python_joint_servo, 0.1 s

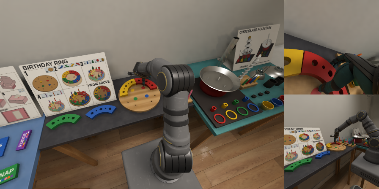R joints 17 30 18 98 -59 40 85, 564 -84 36, -2 -2 -100, 70 -71 0, 62, tips 13 2 105, 18 76 106, 3 76 105. Torso joints 450. Base. Camera 12 134 617, 60 -20 -78, -32 -95 0
arm.servo_j([0.294, 0.524, 0.320, 1.711, -1.036, 0.702, 1.480])
arm.gripper.move(0.062)
arm.move_thumb(0.013, 0.002, 0.105)
arm.move_index(0.018, 0.076, 0.106)
arm.move_middle(0.003, 0.076, 0.105)
torso.move(0.450)
base.move(0.000, 0.000, 0.000)

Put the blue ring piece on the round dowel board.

arm.servo_j([0.309, 0.485, 0.345, 1.702, -0.989, 0.731, 1.418])
arm.move_thumb(0.012, 0.002, 0.105)
